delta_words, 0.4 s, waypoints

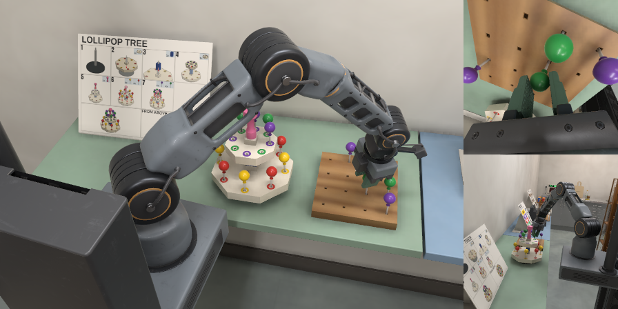R 277 809 797, -7 97 22, 26 23 -94, 26. Base. Camera 894, -4 67 74, 100 6 0

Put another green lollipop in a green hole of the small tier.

R left 11 up 41 away 3 ccw 1 close 6 B500500500
